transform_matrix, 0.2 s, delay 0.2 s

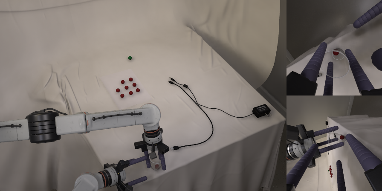R 716 368 66, 62 75 -24, 51 -62 -60, 87. L 774 423 33, 25 -16 -96, -88 -46 -15, 59. Camera 939 -553 1390, -17 69 -70, 96 28 4
right matrix: 0.595 0.510 0.621 0.716 -0.248 -0.619 0.746 0.368 0.764 -0.598 -0.242 0.066; gripper: 0.087
left matrix: 0.411 -0.878 0.246 0.774 -0.876 -0.455 -0.161 0.423 0.254 -0.149 -0.956 0.033; gripper: 0.059

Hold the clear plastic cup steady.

left matrix: 0.412 -0.878 0.245 0.774 -0.875 -0.456 -0.162 0.424 0.254 -0.148 -0.956 0.032; gripper: 0.084
